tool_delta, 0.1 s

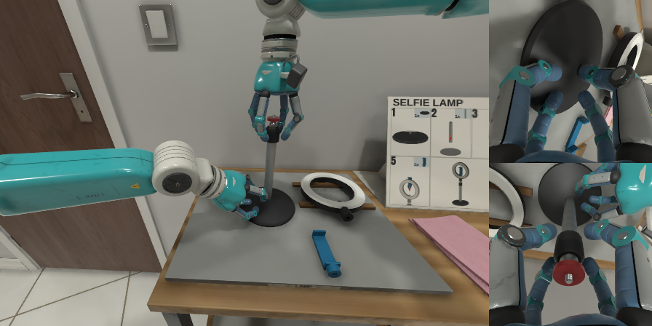R 58 114 346, 0 100 0, -80 0 60, 41, tips 0 -27 123, 27 0 124, 0 27 123, -27 0 123. L 25 281 327, 63 66 40, 2 -53 85, 28, tips 0 21 123, 21 0 123, 0 -21 123, -21 0 123. Base. Head 3 29. Camera 331, 0 48 88, 100 0 0

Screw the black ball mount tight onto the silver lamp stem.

R500501500500500440499t500500500i499500500r500500500 L505495504501501500511t500500500i503500501m500490503r500500500 B500500500 E499500
